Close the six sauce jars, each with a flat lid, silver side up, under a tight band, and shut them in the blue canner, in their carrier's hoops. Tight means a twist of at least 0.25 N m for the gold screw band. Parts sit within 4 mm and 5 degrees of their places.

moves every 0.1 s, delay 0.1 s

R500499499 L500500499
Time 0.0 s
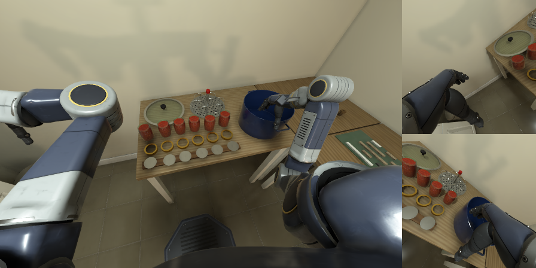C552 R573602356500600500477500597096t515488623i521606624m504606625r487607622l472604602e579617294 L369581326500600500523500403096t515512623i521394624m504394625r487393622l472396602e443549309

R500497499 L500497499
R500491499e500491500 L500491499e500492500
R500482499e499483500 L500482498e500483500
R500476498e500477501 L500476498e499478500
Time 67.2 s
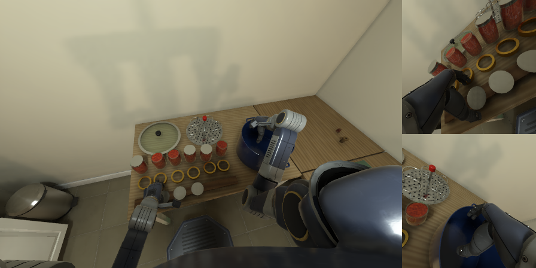C552 R570633359500600500495500600079t515499624i524594625m506594626r491540565l478539559e550630279 L453674295500600500522500402078t515500625i524406625m506407625r490460566l479461559e445619192

L500514500t500500499i500501500m500501500r500500499
L500513499t500499500
L499510499i500501500m500501500r500500501
L499506499t500499500r500499500
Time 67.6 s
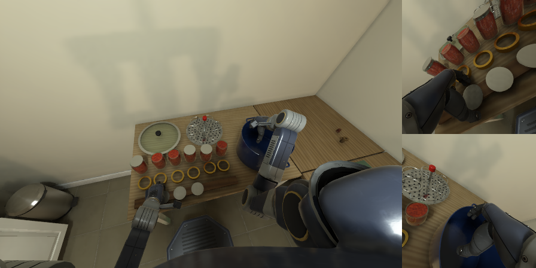C552 R570633359500600500495500600079t515499624i524594625m506594626r491540565l478539559e550630279 L453679295500600500522500402076t515499624i524408625m506408625r490460565l479461559e445619192

L499504499t500498500r500500501
L500502499t500499500r500500499
Lr500500501
hold
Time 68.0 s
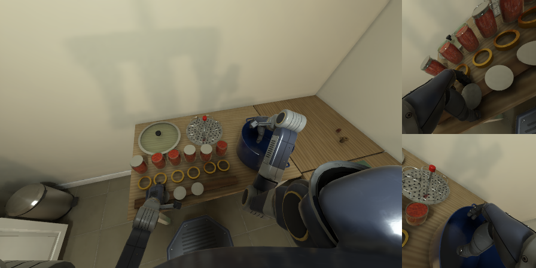C552 R570633359500600500495500600079t515499624i524594625m506594626r491540565l478539559e550630279 L453681295500600500522500402074t515498625i524409625m506409625r490460566l479461559e445620192

hold
Lt500496500i500505500m500505500
hold
Lt500496500i500505500m500505500r500500499
Lt500496500i500503500m500503500
Lt500499500i500501500m500501500
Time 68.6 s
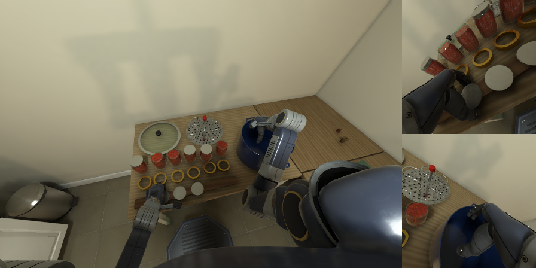C552 R570633359500600500495500600079t515499624i524594625m506594626r491540565l478539559e550630279 L453681295500600500522500402065t515494625i524414625m506414625r490460566l479461559e445620192

Li500501500m500501500r500500499
Lt500498500i500501500r500500501
Lt500499500r500500499
Ll500500499
Lt500499500i500501500m500501500
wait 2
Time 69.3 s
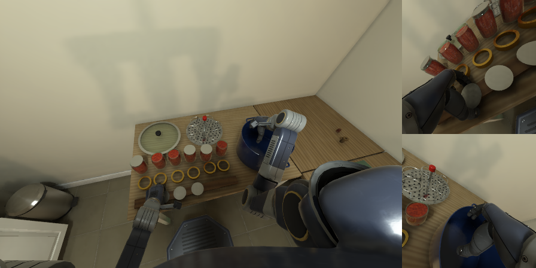C552 R570633359500600500495500600079t515499624i524594625m506594626r491540565l478539559e550630279 L453681295500600500522500402061t515492625i524416625m506416625r490460565l479461558e445620192

Lm500501500
hold
L499498499
L499494499r500500499
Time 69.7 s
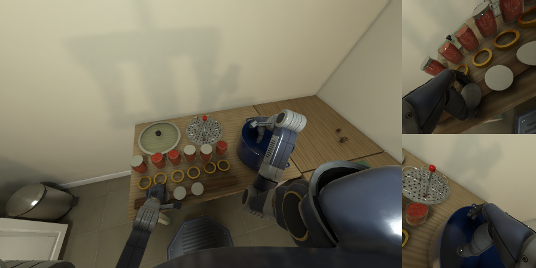C552 R570633359500600500495500600079t515499624i524594625m506594626r491540565l478539559e550630279 L453681295500600500522500403060t515491625i524416625m506417625r490460565l478461558e445620192

L500488499
L501481499
L500475501t500499500
L499468504
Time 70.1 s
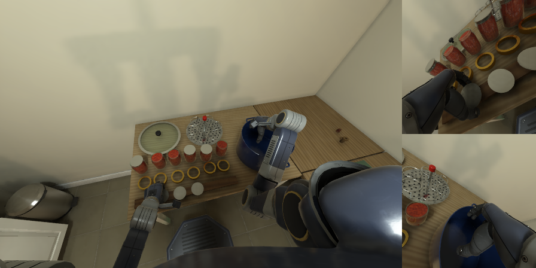C552 R570633359500600500495500600079t515499624i524594625m506594626r491540565l478539559e550630279 L453675295499600500522500402060t515491625i524416625m506417625r490460564l478461558e445619192

L497464511
L495463521
L491467532
L487474543
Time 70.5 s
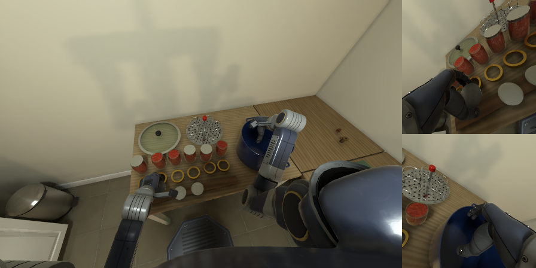C552 R570633359500600500495500600079t515499624i524594625m506594626r491540565l478539559e550630280 L451659303500600500522501402060t515491625i524416625m506417625r490460564l478461558e445623199

L486481549
L487487550
L489491547
L489494543
